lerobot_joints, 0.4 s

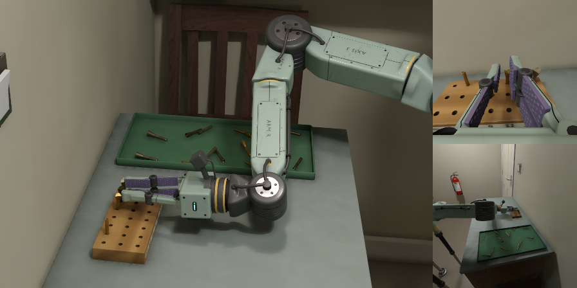R joints 26 98 -116 118 1 -92 -60, 834 175 69, 99 -7 -8, -7 -100 -5, 15. Torso joints 602. Base. Camera 635 1270 790, 4 -87 -49, -100 -7 4
{"j1.pos": 26.0, "j2.pos": 98.1, "j3.pos": -116.1, "j4.pos": 117.9, "j5.pos": 1.5, "j6.pos": -92.4, "j7.pos": -60.2, "grip.pos": 12, "t1.pos": 601.8, "forward.pos": 0.0, "left.pos": 0.0, "turn_left.pos": 0.0}

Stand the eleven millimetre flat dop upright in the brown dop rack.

{"j1.pos": 26.2, "j2.pos": 98.5, "j3.pos": -115.6, "j4.pos": 118.4, "j5.pos": 2.0, "j6.pos": -92.6, "j7.pos": -60.5, "grip.pos": 12, "t1.pos": 601.7, "forward.pos": 0.1, "left.pos": -0.1, "turn_left.pos": 0.0}
